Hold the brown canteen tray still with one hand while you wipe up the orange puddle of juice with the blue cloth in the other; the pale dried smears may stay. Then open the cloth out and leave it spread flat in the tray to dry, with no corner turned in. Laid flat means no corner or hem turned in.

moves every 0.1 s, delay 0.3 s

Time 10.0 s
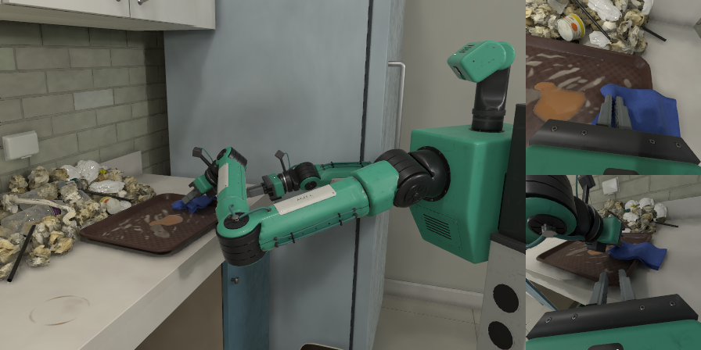C515 R481609595404524485485500599020e625597631 L438614593430565531541500591007e489599488

hold
hold
hold
hold
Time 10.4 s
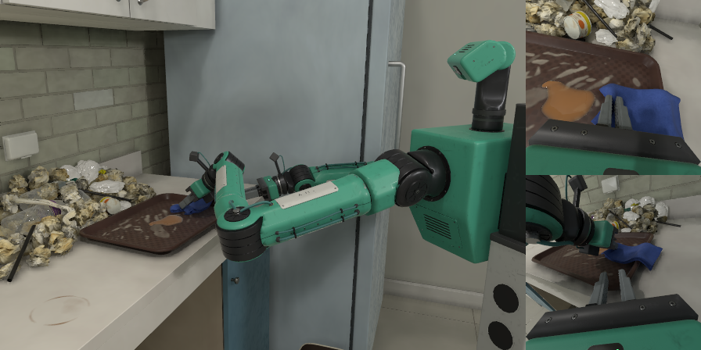C515 R479610595404524485485500599020e621596627 L437616590430565531541500591007e490594482

R502499498
L501499499
hold
hold
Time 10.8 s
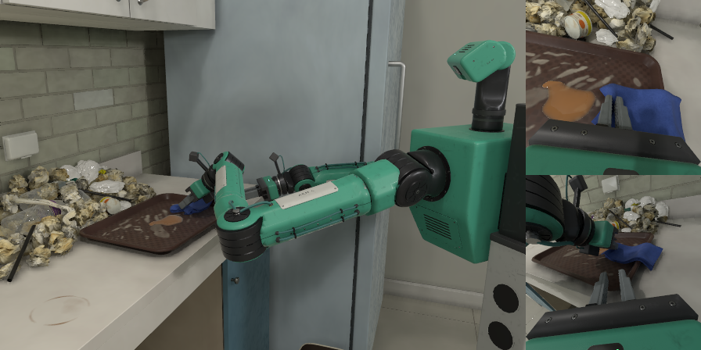C515 R479610595404524485485500599020e621596627 L437616590430565531541500591007e490594482

hold
R502501500
R502507500
R502509500
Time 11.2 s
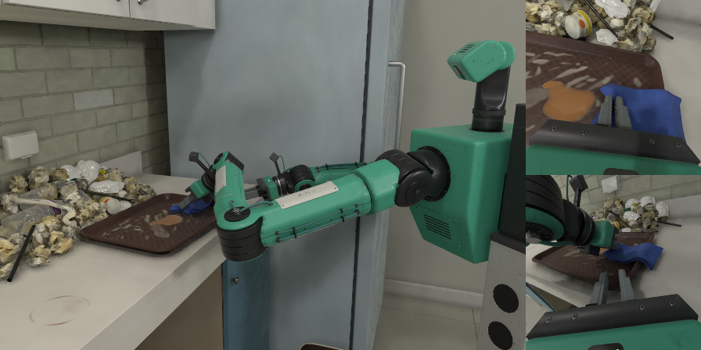C515 R479610595404524485485500599020e621596627 L437616590430565531541500591007e490594482

R501507499
R501503499
R502503499
R502504500
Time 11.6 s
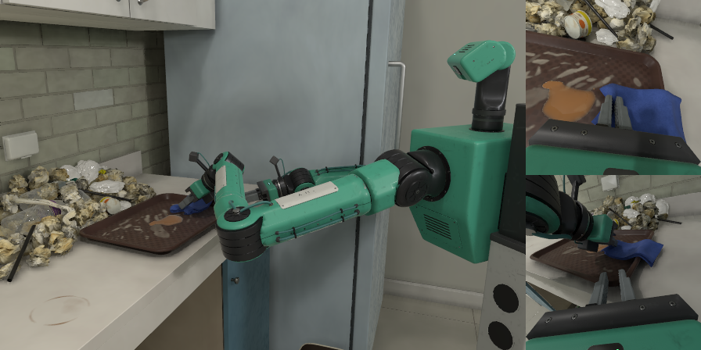C515 R479613595404524485485500599020e622598627 L437616590430565531541500591007e490594482

hold
hold
hold
L500500496
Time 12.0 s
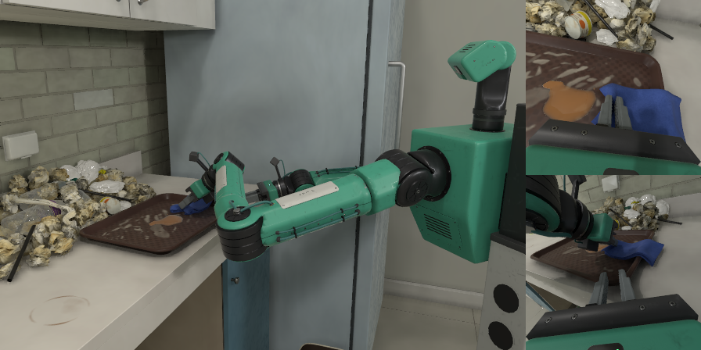C515 R479613595404523485485500599020e622599626 L437616590430565531541500591007e490594482

L498502490
L496504485
R501503500 L496504484500499500500
L495503483
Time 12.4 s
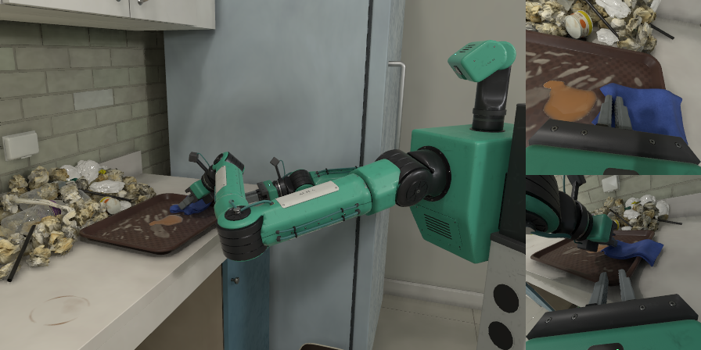C515 R479613595404523485485500599020e622599626 L437617588430565531541500591007e490592480

L496504483
L496503480
R502504500 L495501476
L492501474
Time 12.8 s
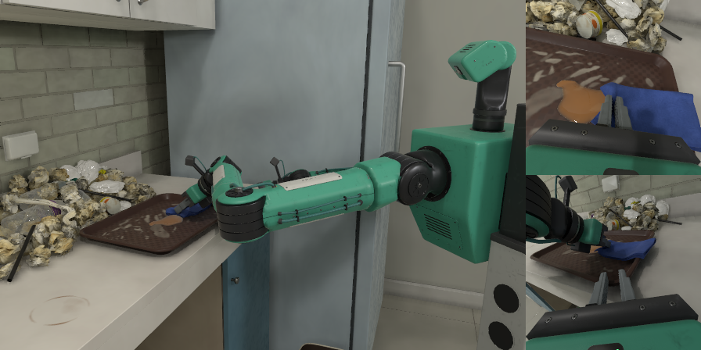C515 R479613595404523485485500599020e622599626 L434617582430564531540499592007e490570474

L491501474
R501504500 L492501475
L492501476
L491501477
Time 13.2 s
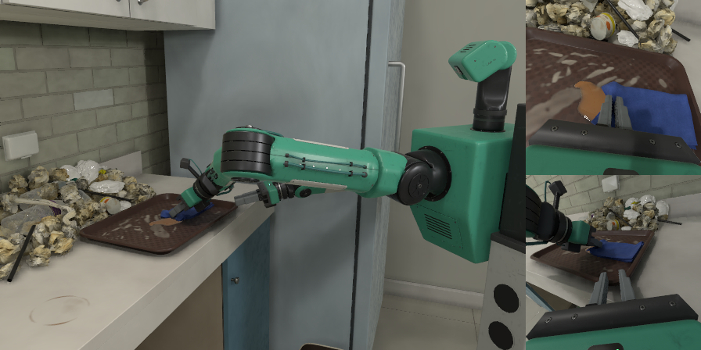C515 R479613595404523485485500599020e622599626 L432617574430564531540500592007e493549474

L490501477
L490501477
L490501476
L489501475
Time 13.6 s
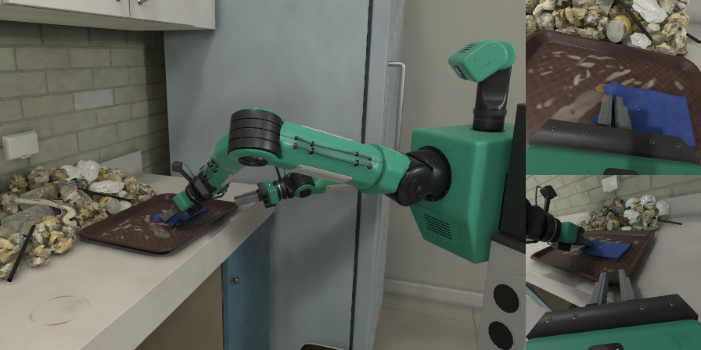C515 R479613595404523485485500599020e622599626 L428617564430564531540500592007e498538470

L489501474
L489501473
L489501472
L489502473
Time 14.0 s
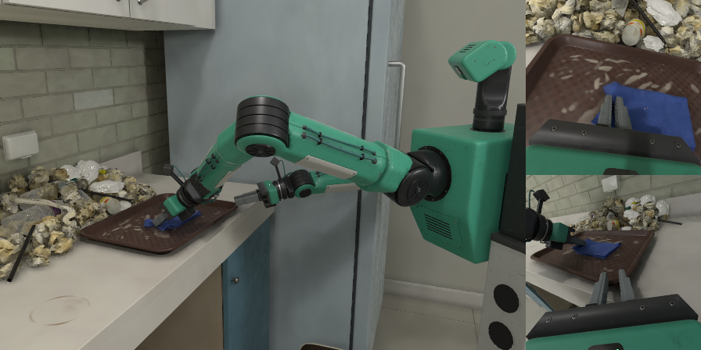C515 R479613595404523485485500599020e622599626 L423617554430564531540500592007e501533468

L489501473
L491501478
L496501488
L499501495
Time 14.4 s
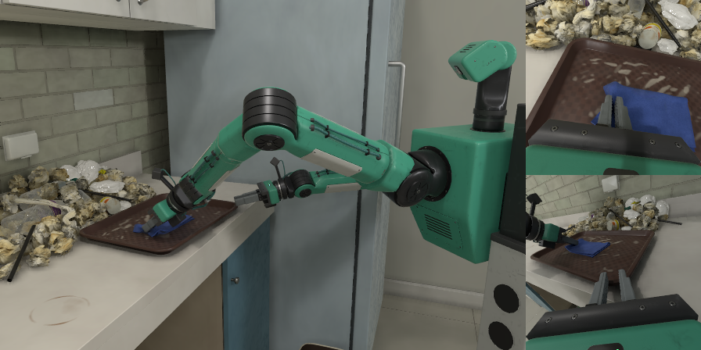C515 R479613595404523485485500599020e622599626 L419617544430564531540500592007e504530465

hold
L500501499
L501499500500500500500
hold
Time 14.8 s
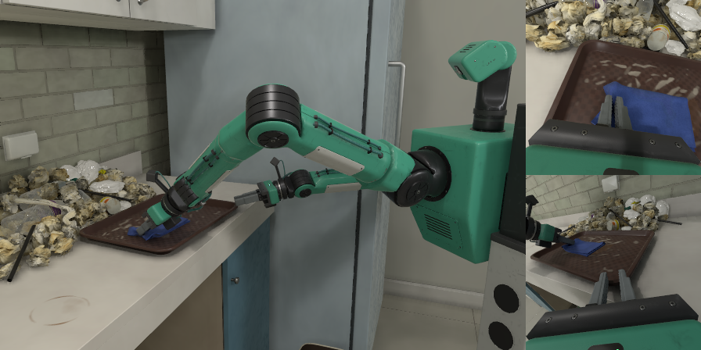C515 R479613595404523485485500599020e622599626 L417617541430564531540500592007e505529464

hold
hold
hold
L501499500
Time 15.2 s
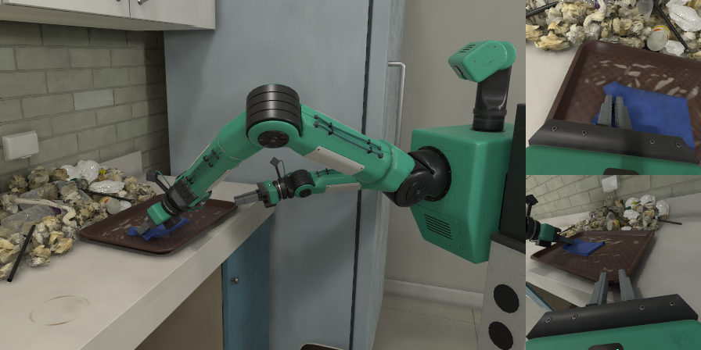C515 R479613595404523485485500599020e622599626 L417617541430564531540499592007e505529464

hold
hold
hold
L500501499499499500537
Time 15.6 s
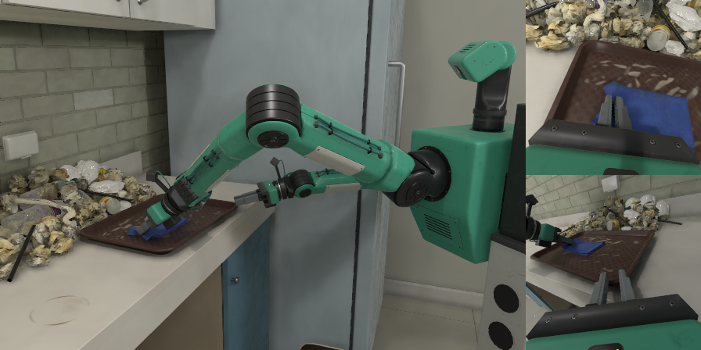C515 R479613595404523485485500599020e622599626 L417617541430564531540499592007e505529464

hold
L500501499499499500500
hold
hold
